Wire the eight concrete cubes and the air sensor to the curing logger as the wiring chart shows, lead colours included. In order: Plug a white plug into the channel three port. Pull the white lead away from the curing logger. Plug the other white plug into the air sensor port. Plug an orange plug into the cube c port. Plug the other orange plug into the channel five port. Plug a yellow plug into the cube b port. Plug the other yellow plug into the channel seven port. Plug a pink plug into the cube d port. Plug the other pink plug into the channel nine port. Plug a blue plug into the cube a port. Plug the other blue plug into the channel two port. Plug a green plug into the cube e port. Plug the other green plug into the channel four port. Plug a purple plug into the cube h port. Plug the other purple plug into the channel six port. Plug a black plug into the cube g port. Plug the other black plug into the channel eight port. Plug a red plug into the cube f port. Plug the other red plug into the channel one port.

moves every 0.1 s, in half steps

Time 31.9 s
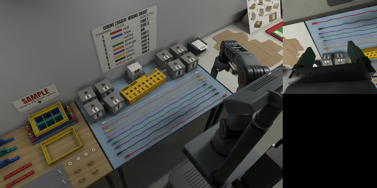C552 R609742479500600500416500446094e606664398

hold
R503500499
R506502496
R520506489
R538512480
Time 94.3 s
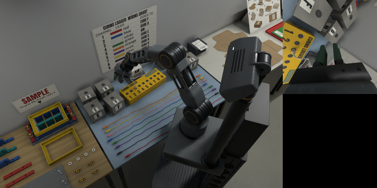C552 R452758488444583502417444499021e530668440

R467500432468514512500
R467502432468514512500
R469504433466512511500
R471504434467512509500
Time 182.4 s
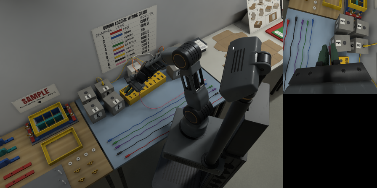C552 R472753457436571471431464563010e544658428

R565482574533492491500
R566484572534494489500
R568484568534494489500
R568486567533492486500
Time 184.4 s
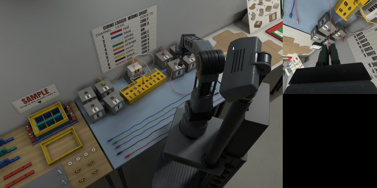C552 R556731512495589545400492505010e563653411

R565486554513496482500
R551502567508498486500
R536512580504498491500
R527520589
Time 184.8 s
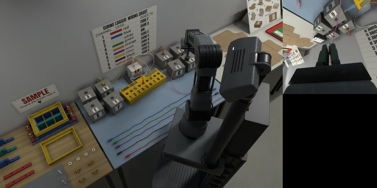C552 R566731526502587549400500503010e564654421

R525522595501498498500
R520524595
R518524594502498501500
R518526594
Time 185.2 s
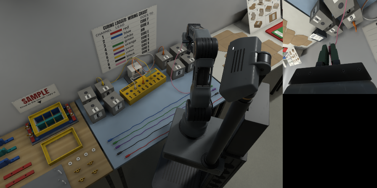C552 R571736546501587550400500502010e565660440

R518526594
R513530592
R502538587500498500500
R492548580
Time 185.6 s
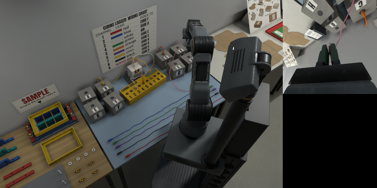C552 R573742564501587549400500501010e567671457

R482556573
R474564567502496501500
R469570563
R467572562
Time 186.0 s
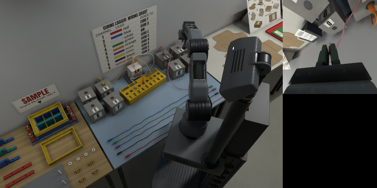C552 R569755578500587550400500499010e566685471

R468570560500498500500
R473568549
R478562538502498501500
R485552524
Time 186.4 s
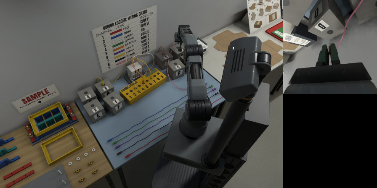C552 R564768588499587550400500498010e564702480

R490544513
R495532506
R497522503
R500514500
